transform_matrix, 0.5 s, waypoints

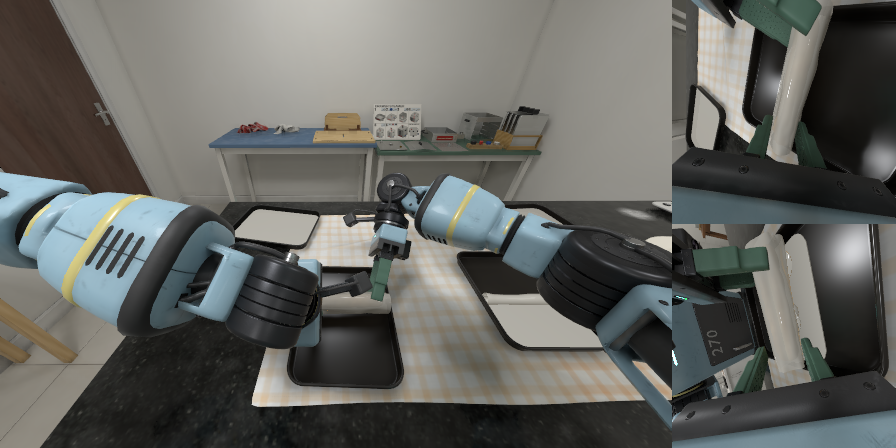R 485 -73 46, -74 27 -62, 64 0 -77, 47. L 470 37 41, 57 -11 -81, -82 -1 -58, 32. Base. Head 0 35. Camera 213 0 396, 82 0 -57, 0 -100 0
right matrix: 0.205 0.641 -0.740 0.485 0.963 0.003 0.270 -0.073 0.175 -0.768 -0.617 0.046; gripper: 0.047
left matrix: -0.057 -0.818 0.573 0.470 -0.994 -0.009 -0.111 0.037 0.096 -0.576 -0.812 0.041; gripper: 0.032
base: 0.000 0.000 0.000
head: 0.002 0.612

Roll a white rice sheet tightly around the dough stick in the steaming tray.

right matrix: 0.185 0.703 -0.686 0.492 0.964 0.007 0.266 -0.074 0.192 -0.711 -0.677 0.052
left matrix: -0.057 -0.817 0.574 0.471 -0.994 -0.008 -0.111 0.037 0.096 -0.576 -0.812 0.044; gripper: 0.025
